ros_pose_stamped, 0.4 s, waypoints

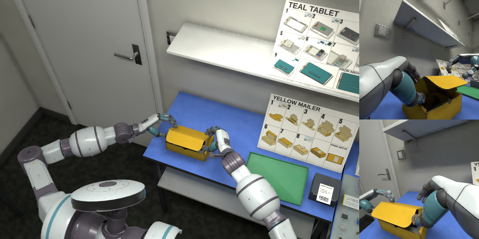R 718 -174 965, 21 69 -70, 96 0 29, 48, tips 22 23 153, 30 92 154, 6 92 154. L 762 29 907, 16 -84 -51, -77 22 -60, 35, tips 21 -30 153, 30 -84 155, 6 -87 155. Base. Camera -277 -493 2487, 56 25 -79, 34 -94 -6
right_pose: {position: {x: 0.7179, y: -0.1744, z: 0.9654}, orientation: {x: -0.611, y: -0.690, z: -0.353, w: 0.163}}
right_gripper: {position: 0.0485}
right_thumb: {thumb_x: 0.0216, thumb_y: 0.0234, thumb_z: 0.1534}
right_index: {index_x: 0.0301, index_y: 0.0923, index_z: 0.1544}
right_middle: {middle_x: 0.0062, middle_y: 0.0923, middle_z: 0.1541}
left_pose: {position: {x: 0.7619, y: 0.0288, z: 0.9068}, orientation: {x: 0.411, y: -0.766, z: 0.471, w: 0.150}}
left_gripper: {position: 0.0349}
left_thumb: {thumb_x: 0.0211, thumb_y: -0.0304, thumb_z: 0.1531}
left_index: {index_x: 0.0296, index_y: -0.0844, index_z: 0.1548}
left_middle: {middle_x: 0.0059, middle_y: -0.0868, middle_z: 0.1545}
base: {forward: 0.0000, left: 0.0000, turn_left: 0.000}

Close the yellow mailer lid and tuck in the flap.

right_pose: {position: {x: 0.7034, y: -0.1312, z: 0.9754}, orientation: {x: -0.614, y: -0.690, z: -0.349, w: 0.158}}
right_gripper: {position: 0.0486}
right_thumb: {thumb_x: 0.0217, thumb_y: 0.0237, thumb_z: 0.1534}
right_index: {index_x: 0.0300, index_y: 0.0922, index_z: 0.1544}
right_middle: {middle_x: 0.0062, middle_y: 0.0921, middle_z: 0.1540}
left_pose: {position: {x: 0.7625, y: 0.0289, z: 0.9060}, orientation: {x: 0.412, y: -0.766, z: 0.470, w: 0.151}}
left_gripper: {position: 0.0323}
left_thumb: {thumb_x: 0.0216, thumb_y: -0.0311, thumb_z: 0.1529}
left_index: {index_x: 0.0295, index_y: -0.0827, index_z: 0.1546}
left_middle: {middle_x: 0.0059, middle_y: -0.0844, middle_z: 0.1545}
base: {forward: 0.0000, left: -0.0001, turn_left: 0.000}
